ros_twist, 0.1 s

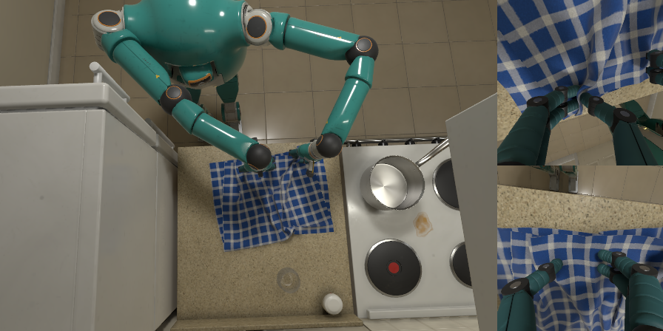R 477 213 40, -5 0 -100, -16 99 1, 51, tips 0 -34 145, 12 34 146, -12 33 146. L 442 364 33, -8 -23 -97, -20 -95 24, 0, tips 0 8 144, 12 -7 146, -12 -7 146. Camera 684 184 1152, -19 0 -98, 4 100 -1

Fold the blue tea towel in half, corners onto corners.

right_twist: {linear: {x: 0.000, y: 0.000, z: 0.000}, angular: {x: 0.00, y: 0.00, z: 0.00}}
right_gripper: {position: 0.042}
right_thumb: {thumb_x: 0.000, thumb_y: 0.015, thumb_z: 0.000}
right_index: {index_x: 0.000, index_y: -0.015, index_z: 0.000}
right_middle: {middle_x: 0.000, middle_y: -0.009, middle_z: 0.001}
left_twist: {linear: {x: 0.010, y: -0.001, z: 0.095}, angular: {x: 0.00, y: 0.00, z: 0.00}}
left_gripper: {position: 0.037}
left_thumb: {thumb_x: 0.000, thumb_y: 0.032, thumb_z: 0.003}
left_index: {index_x: 0.000, index_y: -0.029, index_z: 0.003}
left_middle: {middle_x: 0.000, middle_y: -0.028, middle_z: -0.001}
